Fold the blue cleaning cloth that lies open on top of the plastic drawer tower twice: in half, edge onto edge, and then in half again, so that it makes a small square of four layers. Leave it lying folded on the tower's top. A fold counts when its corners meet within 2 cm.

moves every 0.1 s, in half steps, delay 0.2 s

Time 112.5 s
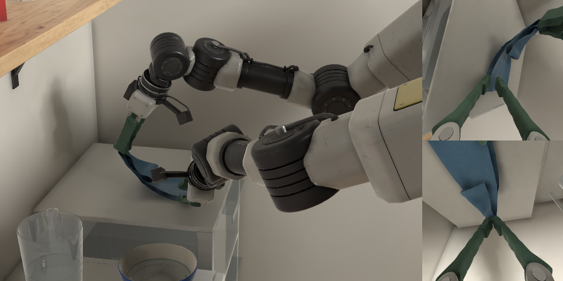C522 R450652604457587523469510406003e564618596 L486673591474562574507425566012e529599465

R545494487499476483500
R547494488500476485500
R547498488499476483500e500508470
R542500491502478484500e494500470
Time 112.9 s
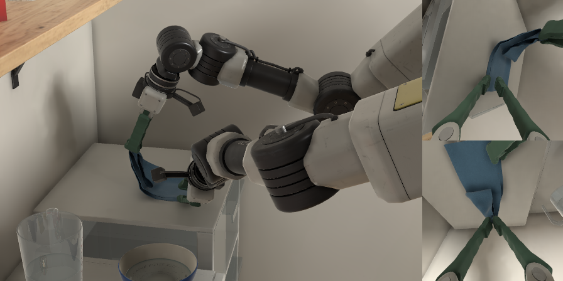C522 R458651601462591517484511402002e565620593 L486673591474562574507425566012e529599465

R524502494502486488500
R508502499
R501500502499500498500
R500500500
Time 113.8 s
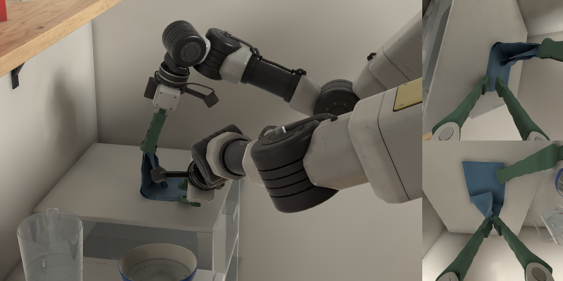C522 R465651600469594512498512401002e565622587 L486673591474562574507425566012e529599465

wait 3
R517502504
R533504505
R538508503
R534510503
R519508505
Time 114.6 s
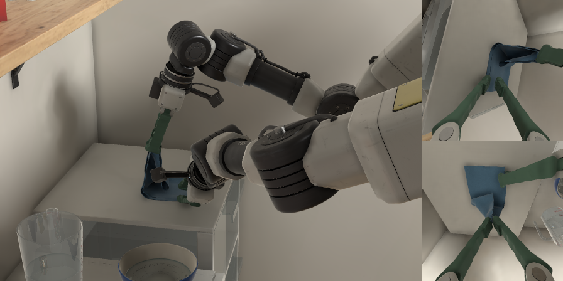C522 R469651600469594512498512401002e568624586 L486673591474562574507425566012e529599465

R505504502
hold
hold
hold
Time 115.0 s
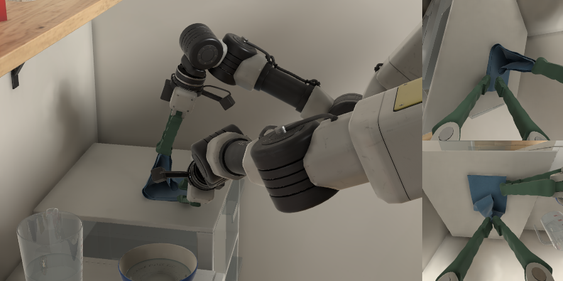C522 R474652601468594512498512401002e571628584 L486673591474562574507425566012e529599465

R498500501500502504500 L498494496506494498500
R498498501500504509500 L495486493512488497496
R498498501498506512500 L485480496516484497500
R498496501499510513500 L473480503520480496488
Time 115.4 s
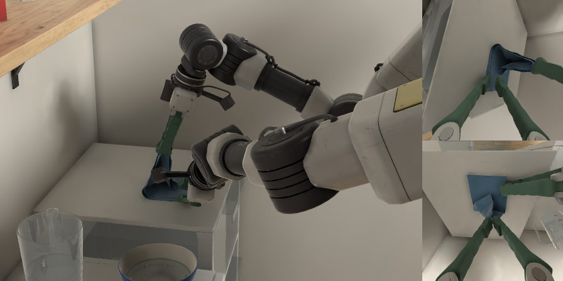C522 R473653601467594513497512401002e572628584 L486673591473561575506424565012e529600464

R499498503499510513500 L467494514522482495500
R499500503498510512500 L464502522521486498500
R498502501 L479504516513494499500
hold
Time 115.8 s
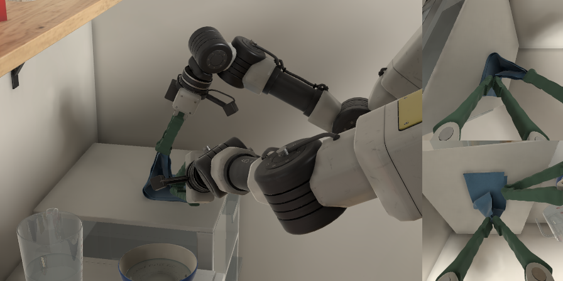C522 R473652601460590514490511401002e576631586 L481669591465551578495416553000e532606462

R499498498501500502500
L500502500
hold
hold
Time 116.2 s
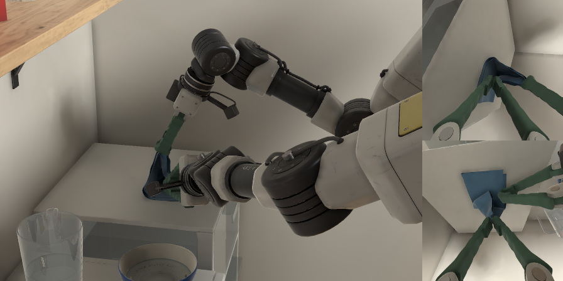C522 R473652601457589515487511401002e578632588 L478670593463547580493413548000e534607464

L500498500
R500496500 L499496498e491500493
Re489514490 L497496499e484508487
Re484524483 Le478520484
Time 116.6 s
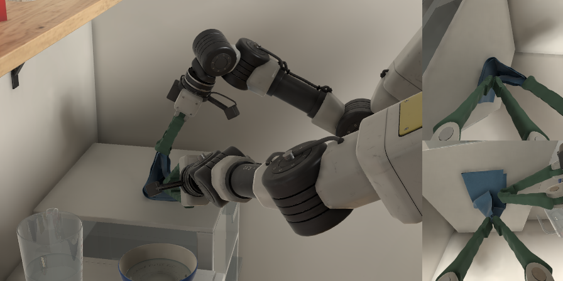C522 R473652601457589515487511401002e578632588 L478670594463547580493413548000e534607464

R498498501e479530481 Le474526481
Re477532482 Le474528481
R497498499e478528484 L500498500e478528484
R500500500e482524488 Le484524487
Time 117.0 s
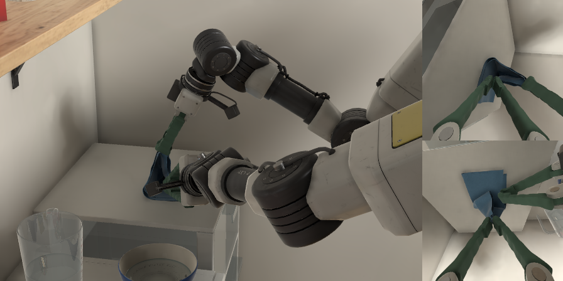C522 R473652601457589515487510401002e575637584 L478670594463548580493413549000e530611461

R500502500e488518492 L500500500e488516492
Re494510496 L501502502e494508496
Le497502499
L500502500
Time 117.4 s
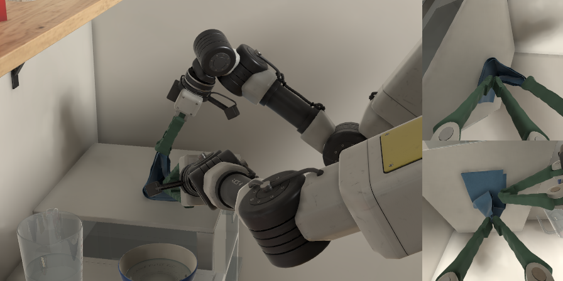C522 R473652601457589515487510401003e570643581 L478670593463547580493413548000e525617458

R502502499
hold
hold
L485504511504502498500
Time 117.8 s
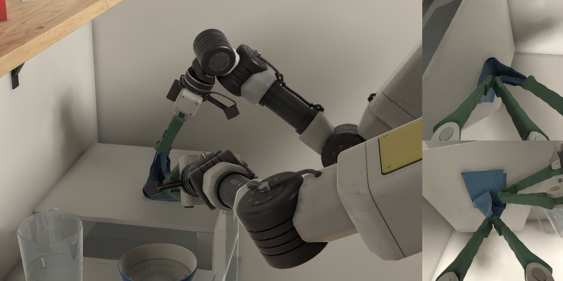C522 R473652601457589515487511401003e570643581 L478670594463547580493413548000e525617459

L470508522506504498500
L472510532504504500500
L479510537505502502500
L491506539
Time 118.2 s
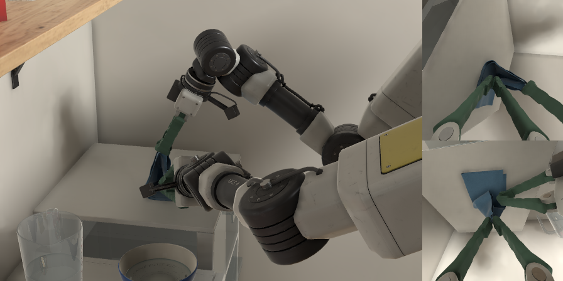C522 R473652601457589516487511401003e570643581 L474671596465546582493412547000e526616462

L501504537500498500500
R501502502 L513502529500494500500
R502504504 L525504522500492500500e513504516
R505510507 L527502517500490500500
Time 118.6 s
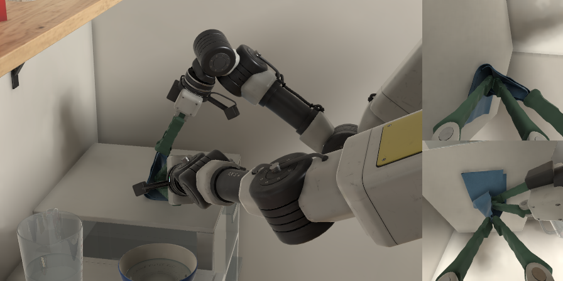C522 R473652601457589516487511401003e570643581 L472672604466544583494411545000e531615474

R505512507 L526498515500490500500
R508516508 L527500517500492500500
R505514507500502500500 L522500516
R503510503 L513502510500498500500
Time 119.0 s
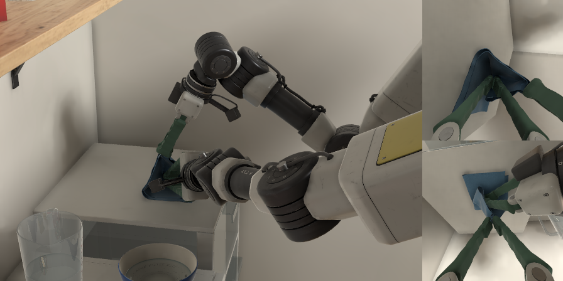C522 R474654602457589515487511401003e572644582 L477673608460544581491411544000e533617476

R500504500 L503500501
hold
hold
R502502499 L501500502
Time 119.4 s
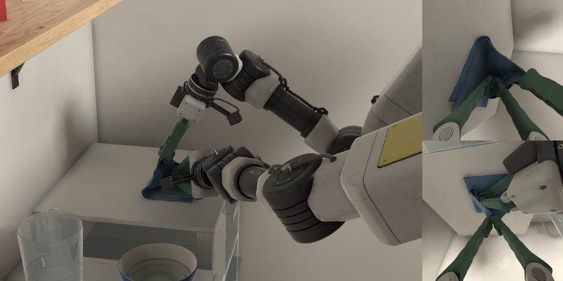C522 R475656603457589516486511402003e573645583 L481673611458544580490411544000e535618478

R503510503 L507500506500498500500
R507518506500502500500 L516500511500496500500
R509522505500504500500 L518500512
R508520503 L518498507
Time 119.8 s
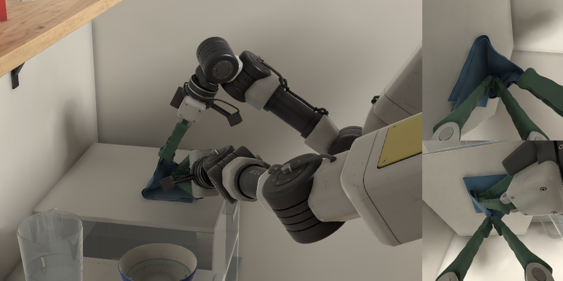C522 R475657603457589516486511402003e574645583 L481672611458544579490411544000e535618478

R507514501 L520498487
R504506500 L523498464e479512450
R504504498500502500500 L528492444497502499500
R503504497 L532484434497504499500
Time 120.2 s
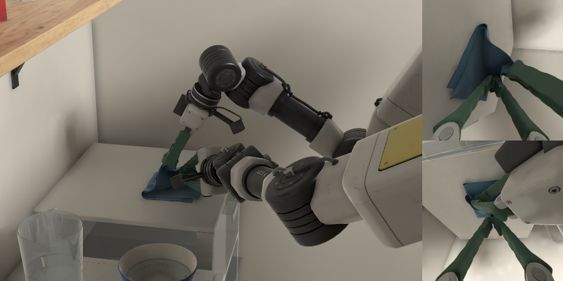C522 R477661604458589517484511402003e577647584 L485672611457544579489411544000e536620477

R507506495500504500500 L534478427495506498500e468504411
R509506492500506500500 L531474421492508497500e464492411
R514510487 L520470415491510495500e474498409
R517514484500504500500 L509470411491510495500e487504410
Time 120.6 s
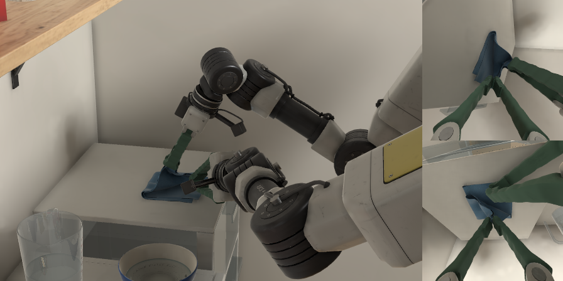C522 R478662604458589517482511402003e578648585 L492669597459546579490412546000e529622459

R519514479500508500500 L496472410491508495500e486492417
R522518480500508500500 L489478415491508495500e483480425
R521522482499508498500 L488484431494504496500e485480441
R519520483500508500500 L488490453495502498500
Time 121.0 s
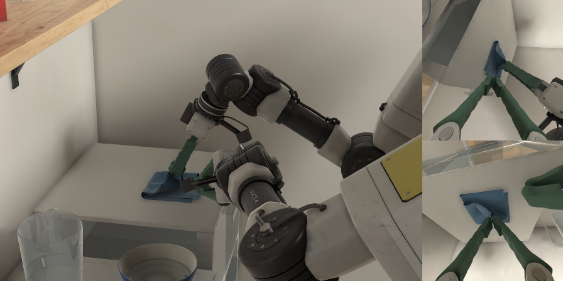C522 R481664600458589519478511403003e582651585 L495662578465552578490415552000e525621440

R519518483500506500500 L491496474
R516516487499504503500 L495498489499500498500
R513516490499506503500
R508512494
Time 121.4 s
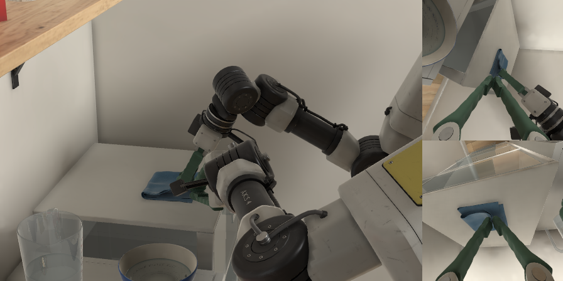C522 R486669596460589522472511405002e587653587 L493660567467556576490418556000e523618430

R505508496500502500500
R502504499
hold
hold
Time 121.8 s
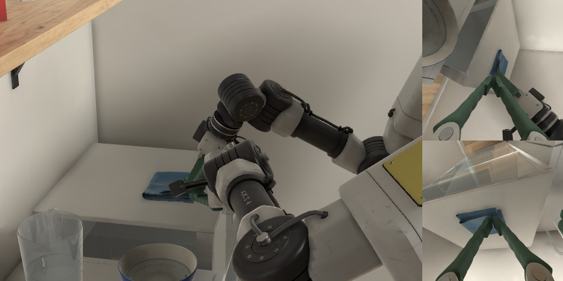C522 R488672594459588523469511405002e590654589 L493660566468556576489418556000e523618430

L468512521501512502500
L438524544503524501500
L437528556504524500500e490478561
L450530561507522501500e494480572
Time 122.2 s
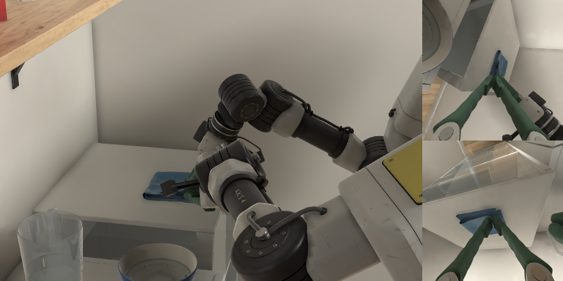C522 R488671594459588523469511405002e590654589 L488662569472555579493417556000e522618431

L464528562508522503500e500486581
L475528559507520501500e504484583
L482526554507516501500e509482586
L488524542505510502500e514486572
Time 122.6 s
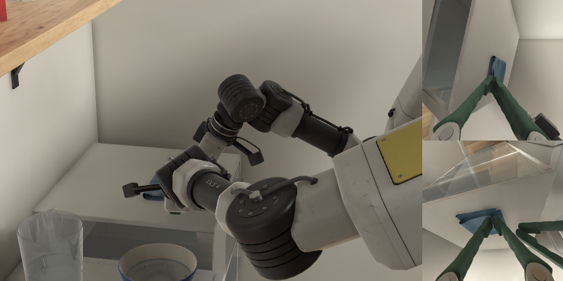C522 R488672594459588523469511405002e590654589 L478668583486551585503415552000e521614447

L495520533501506502500e514492557
L499518518e511500536
L501514506e507504517
R502496499 L500508500e504502505
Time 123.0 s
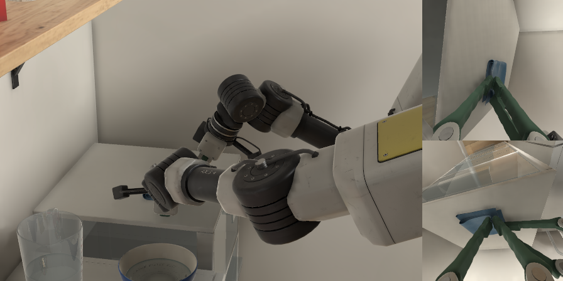C522 R488672594459588523469511405002e590654589 L476673592493549587508413549000e523610464

R506498498 Le501502502
R507500497501500502500
R510502498
R508502499499500503500
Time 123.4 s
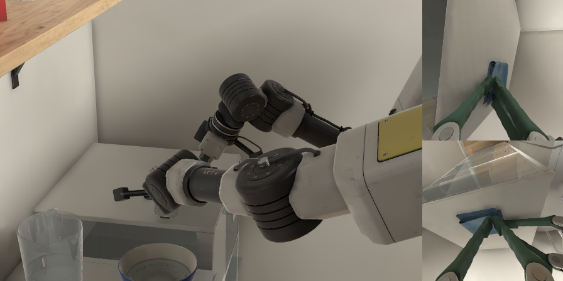C522 R488671594459588523469510405002e590655588 L476674592492548587508413549000e525611466

R507506497499500503500
hold
hold
hold
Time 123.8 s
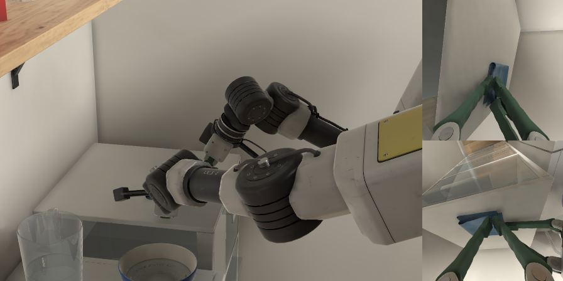C522 R490672593458587523469510405002e593656589 L476674592492548587508413549000e525611466

hold
L500496500
L500488496
R499502498 L501474478499496498500
R499504498 L505466456497492499500
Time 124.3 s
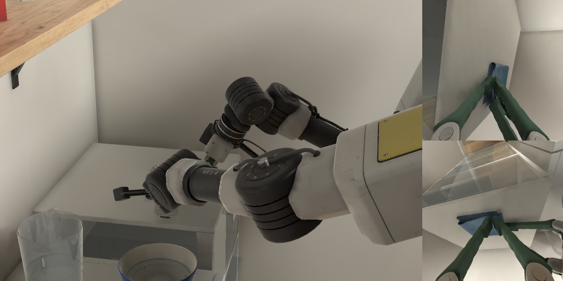C522 R490672593457587523469510405002e593656589 L476674592492549587508413549000e524611466

R499504498 L512460438496490500500e485516406
R499504498500500500509 L517454429496490500500e497530403
L521448423497488499500e504528403
R500502500500500500510 L526448419497488499500e502512403
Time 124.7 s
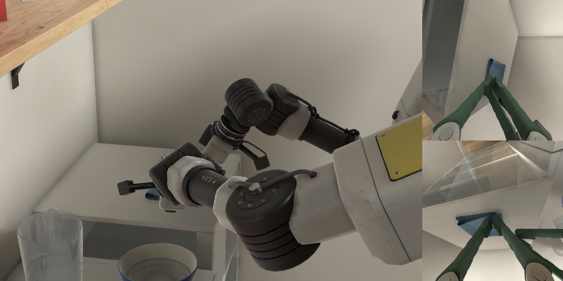C522 R490673593457587523469510405002e593656590 L478666581487551585504415552000e521612451

R499500498 L529446422496488500500
R500502496500500500509 L534452427495488498500
R498500494 L531458441497490497500
R497500493500500500512 L527468456497492497500
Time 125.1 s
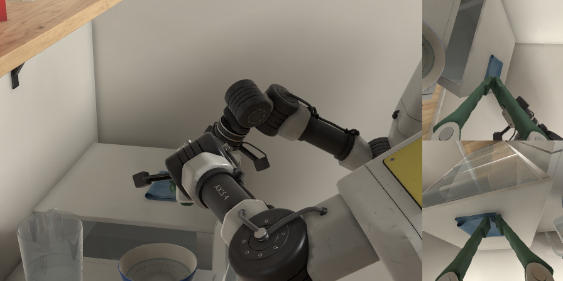C522 R490673593457587523469510405015e593656590 L484654564478554582499416555000e522616430

R496502491 L519478472497494497500
R498502490500500500513 L511488484
R496502491 L504494494
R496502491500500500507
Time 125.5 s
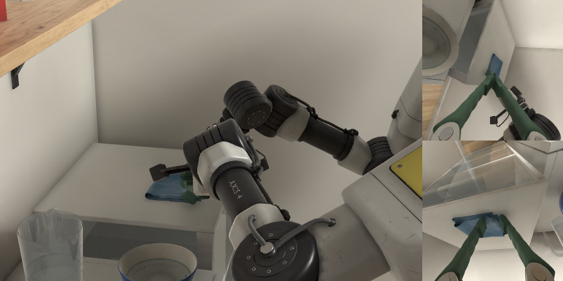C522 R489673590457587523469510405039e593655590 L489647554474556579494418557000e522614419

R498502490
R499500494
hold
hold
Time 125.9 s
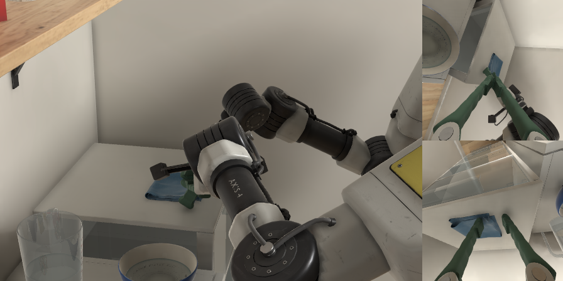C522 R489674589457587523469510405046e592655590 L489647554474556579494418557000e522614419

R496492502500500500496
R492484501500500500484
R479484496
R466490493500500500491
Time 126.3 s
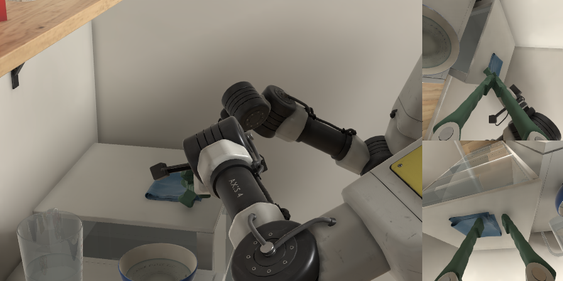C522 R488672589457587523469510405041e592655590 L489647554475556579494418557000e522614419

R468500492
R478510494
R490516498
R497514499
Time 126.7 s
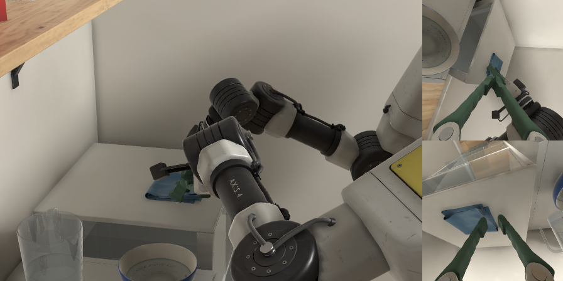C522 R482671587457587523469510406026e586652590 L489647554475556579494418557000e522614419

R506502499
R510492498
R512492497
R512498497
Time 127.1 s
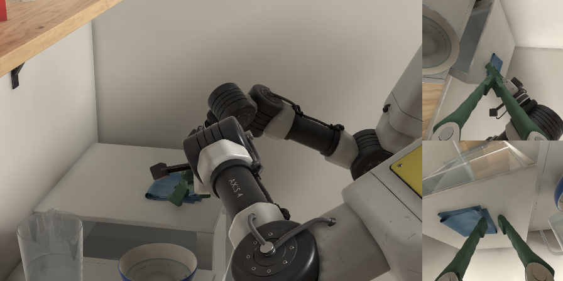C522 R482673587457587523469510405026e586652592 L489647554475556579494418557000e522614419

R508506499
R504512498
R502510499
hold
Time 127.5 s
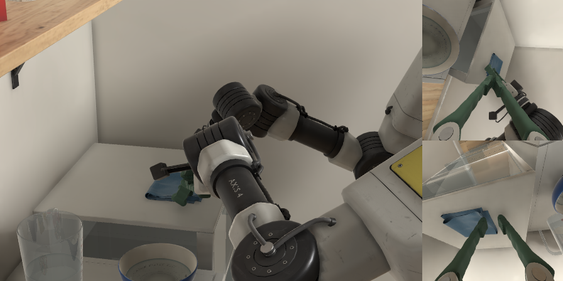C522 R484673587457587523469510405026e588653591 L489647554475556579494418557000e522614419

R500500500
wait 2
R501490502496500502500
R507482506491500504497
R517484514485500505500
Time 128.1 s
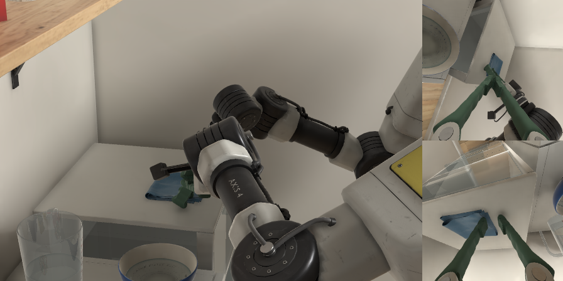C522 R484674587457587523469509405026e588653591 L489647554475556579494418557000e522614419

R526492524483500505500
R522506521489500505500
R511516510494502502500
R502512506
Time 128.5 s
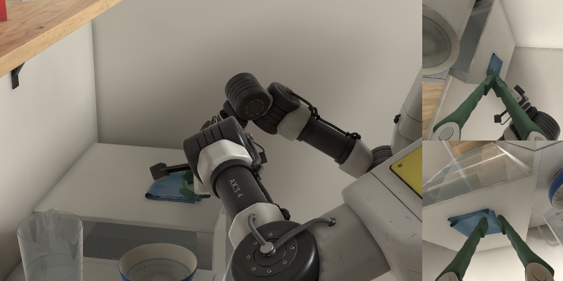C522 R488671590454588512469497405023e592656581 L489647554475556579494418557000e522614419

hold
hold
hold
hold
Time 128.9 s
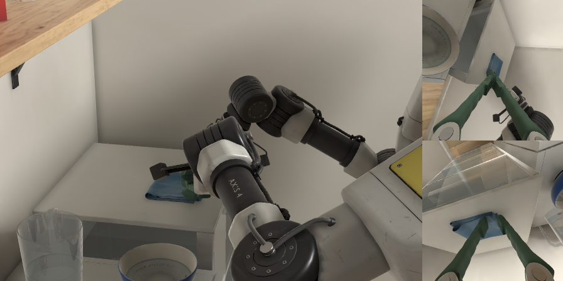C522 R489673591453588512468496405023e595657580 L489647554475556579494418557000e522614419

R501500502498500501493
R501498506494500502486
R504498509
R504500509498500501482
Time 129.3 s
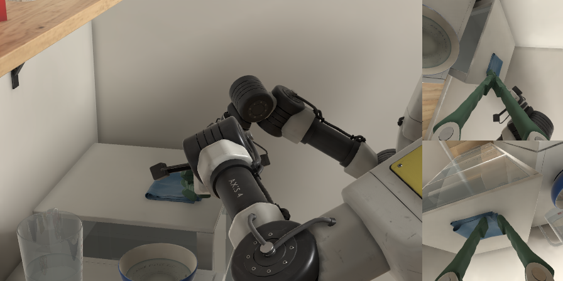C522 R489673592453587510468494405018e595657578 L489647554475556579494418557000e522614419

R503500512
R502500510
R502500506
hold
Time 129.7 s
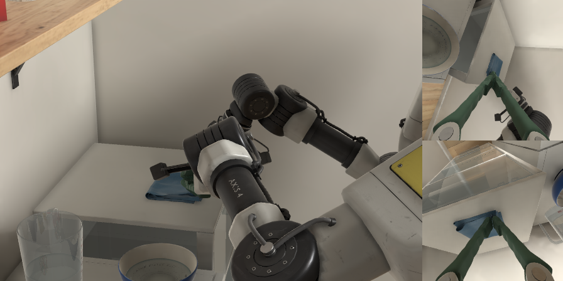C522 R490673594452587509469493405000e595657577 L489647554475556579494418557000e522614419

hold
hold
hold
hold
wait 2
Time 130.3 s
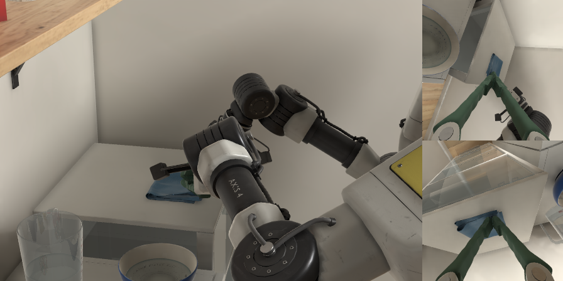C522 R490673594452587509468493405000e596657576 L489647554475556579494418557000e522614419

hold
hold
hold
hold
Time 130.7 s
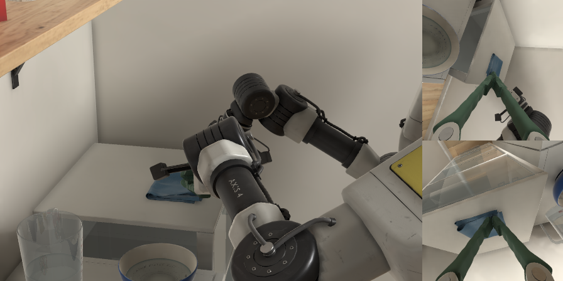C522 R490673594452587509468493405000e595657577 L489647554475556579494418557000e522614419

hold
hold
hold
hold
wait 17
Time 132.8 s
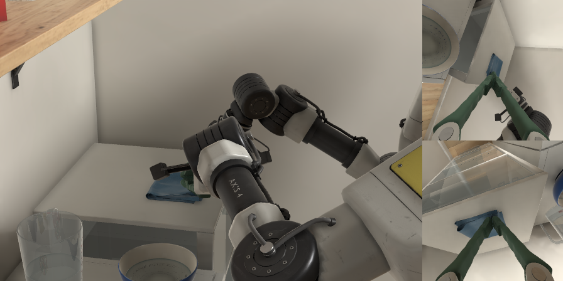C522 R490673594452587509468493405000e595657577 L489647554475556579494418557000e522614419

hold
hold
hold
hold
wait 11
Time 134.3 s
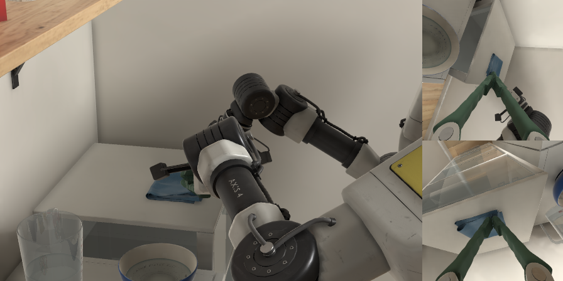C522 R490673594452587509468493405000e595657577 L489647554475556579494418557000e522614419

hold
hold
hold
hold
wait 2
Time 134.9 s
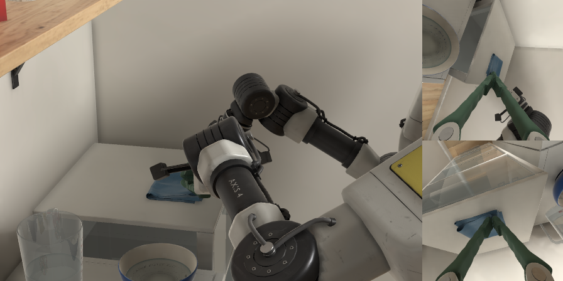C522 R490673594452587509468493405000e595657577 L489647554475556579494418557000e522614419

hold
R497496499506500498500
R497492497509500496500
R496492495507500497500
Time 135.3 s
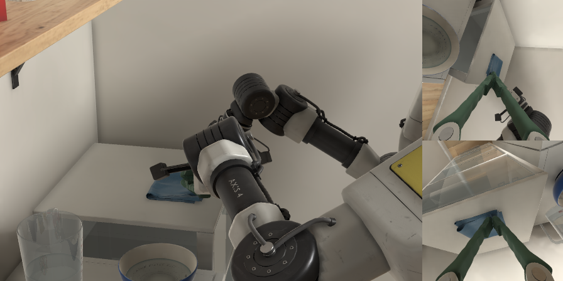C522 R490673594453587510468493405000e595657577 L489647554475556579494418557000e522614419

R494496492
R493502490
R496506491
hold
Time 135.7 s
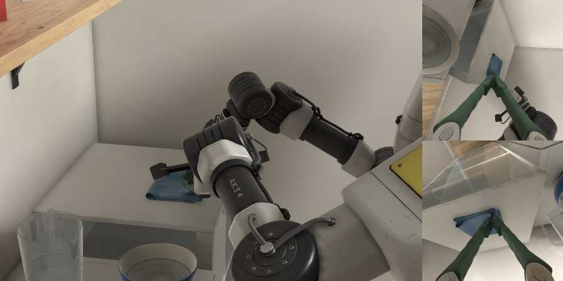C522 R489671593454588514468498405000e594657581 L489647554475556579494418557000e522614419

R499502498
hold
hold
hold
hold
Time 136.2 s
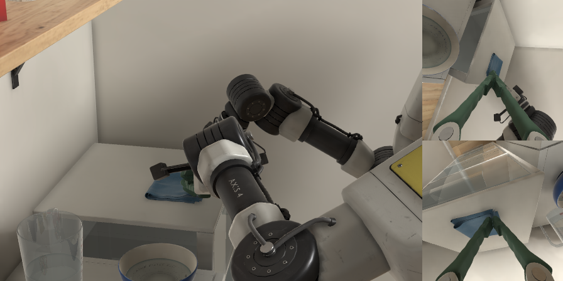C522 R489672592454588514468498405000e594657582 L489647554475556579494418557000e522614419

hold
hold
hold
hold
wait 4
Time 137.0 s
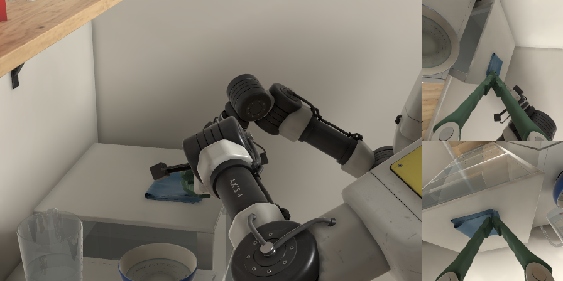C522 R489672592454588514468498405000e594657582 L489647554475556579494418557000e522614419

hold
hold
hold
hold
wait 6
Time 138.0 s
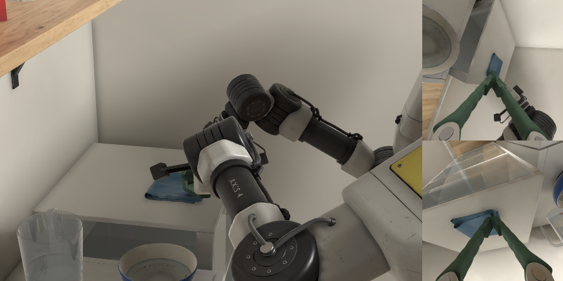C522 R489672592454588514468498405000e594657582 L489647554475556579494418557000e522614419

hold
hold
hold
hold
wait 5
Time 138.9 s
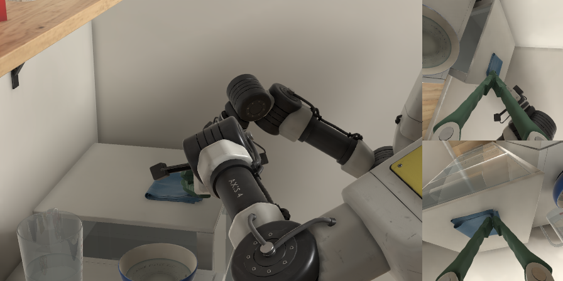C522 R489672592454588514468498405000e594657582 L489647554475556579494418557000e522614419

hold
hold
hold
hold
